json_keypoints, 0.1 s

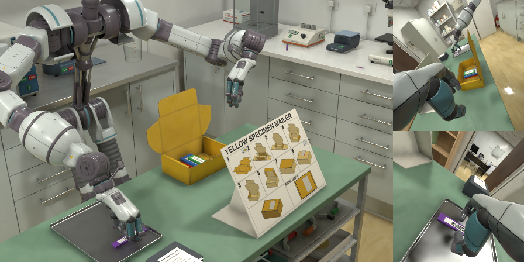R 827 -484 891, 0 0 -100, 100 -2 0, 17, tips 24 31 133, 26 83 135, 9 54 93. L 652 246 1083, 3 -8 -100, -32 94 -9, 44, tips 21 -26 153, 30 -90 155, 6 -90 154. Base. Camera 1962 -1328 1905, -63 65 -42, 72 69 -2
{"right": {"points": [827.1, -484.3, 1010.8, 808.9, -483.9, 890.8, 845.6, -484.6, 890.9], "thumb": [23.9, 31.4, 132.9], "index": [25.6, 82.9, 134.9], "middle": [8.6, 54.2, 93.0]}, "left": {"points": [648.8, 256.2, 1202.9, 641.5, 276.4, 1080.6, 662.2, 216.2, 1086.1], "thumb": [20.8, -26.1, 152.7], "index": [30.1, -90.4, 154.5], "middle": [5.7, -90.4, 154.2]}, "base": [0.0, 0.0, 0.000]}

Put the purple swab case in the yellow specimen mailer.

{"right": {"points": [827.9, -483.8, 1004.8, 809.5, -483.4, 884.8, 846.8, -484.2, 884.8], "thumb": [24.1, 30.8, 132.6], "index": [25.2, 84.6, 135.1], "middle": [8.6, 54.3, 93.5]}, "left": {"points": [648.8, 256.1, 1202.9, 641.5, 276.4, 1080.6, 662.2, 216.1, 1086.1], "thumb": [20.9, -25.8, 152.7], "index": [30.0, -90.2, 154.5], "middle": [5.7, -90.5, 154.2]}, "base": [0.1, 0.1, 0.000]}
